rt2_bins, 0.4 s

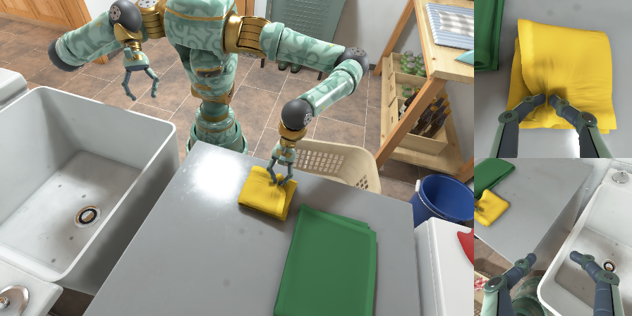R 361 -6 1031, 55 39 -74, 57 -82 -1, 34, tips 0 -23 96, 0 22 97. L 377 341 881, 47 -2 -88, -5 -100 0, 1, tips 0 1 96, 0 -12 96. Camera 744 366 1405, -59 -21 -78, -35 94 2

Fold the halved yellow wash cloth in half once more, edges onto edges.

0 128 128 128 128 128 128 150 128 128 128 128 128 128 128 128 120 128 128 128 255 128 128 128 128 128 128
